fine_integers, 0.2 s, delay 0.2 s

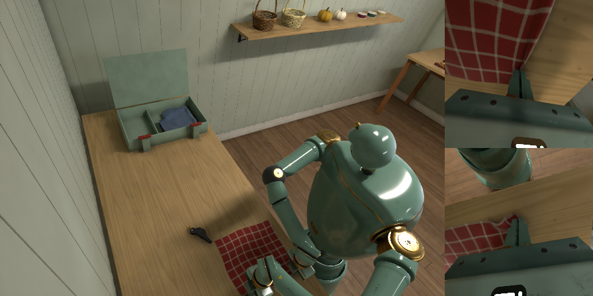R 295 146 14, -13 -3 -99, -22 97 0, 3. L 505 191 14, 13 3 -99, -23 97 0, 2. Base. Camera 785 458 1103, -22 -68 -70, -97 22 10
29507,14551,1425,3388,-29879,203,285,50504,19052,1417,-3422,29876,285,207,0,0,0

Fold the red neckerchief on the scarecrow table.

29640,14143,1183,3370,-29853,254,576,50569,18686,1167,-3431,29859,256,459,3,0,-2
